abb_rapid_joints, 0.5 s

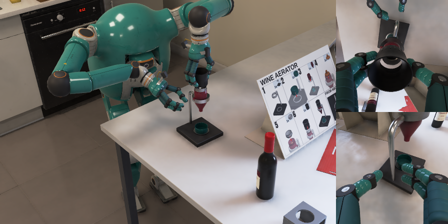R joints 100 59 -78 138 -159 62 -10, 482 23 106, 65 57 -50, 65 -76 -1, 34, tips 0 -26 145, 12 25 146, -12 25 146. L joints 139 42 -87 64 -66 98 159, 579 56 249, 0 0 -100, -30 96 0, 49, tips 0 33 145, 12 -34 147, -12 -33 146. Torso joints 382. Base. Camera 1763 -589 979, -77 33 -54, 43 90 -6
T_ROB_R: MoveAbsJ [99.8,59.0,-78.2,138.0,-159.3,61.9,-9.7], vmax, fine, tool0;
T_ROB_R: g_MoveTo 33.5;
T_ROB_R: Set_thumb [0.0,-25.6,144.9];
T_ROB_R: Set_index [11.5,25.3,146.2];
T_ROB_R: Set_middle [-11.5,24.7,146.4];
T_ROB_L: MoveAbsJ [138.8,42.3,-87.1,63.8,-65.9,98.4,159.1], vmax, fine, tool0;
T_ROB_L: g_MoveTo 49.0;
T_ROB_L: Set_thumb [0.0,32.7,145.2];
T_ROB_L: Set_index [11.5,-33.7,146.6];
T_ROB_L: Set_middle [-11.5,-33.1,146.5];
Set_torso [381.5];
Set_base [0.0,0.0,0.0];

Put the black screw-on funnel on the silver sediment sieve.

T_ROB_R: MoveAbsJ [99.0,55.4,-78.9,132.5,-160.7,60.2,-11.0], vmax, fine, tool0;
T_ROB_R: g_MoveTo 27.0;
T_ROB_R: Set_thumb [0.0,-24.3,146.0];
T_ROB_R: Set_index [11.5,23.0,146.3];
T_ROB_R: Set_middle [-11.5,22.2,146.5];
T_ROB_L: g_MoveTo 34.1;
T_ROB_L: Set_thumb [0.0,21.1,142.4];
T_ROB_L: Set_index [11.5,-24.0,144.8];
T_ROB_L: Set_middle [-11.5,-23.5,144.7];
Set_base [-0.1,-0.2,0.0];
